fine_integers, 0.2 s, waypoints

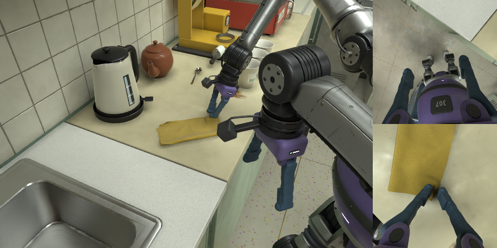R 344 -504 26, 33 -1 -94, -5 -100 0, 13. L 443 -41 224, 0 0 -100, 0 -100 0, 100. Camera 687 244 623, -25 -74 -62, -95 31 0
34386,-50360,2577,30890,-705,5308,1273,44325,-4060,22407,-31412,-11,3,10000

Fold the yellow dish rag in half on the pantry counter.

34904,-50969,5263,30885,-694,5327,1273,44321,-4042,22415,-31415,-12,0,10000
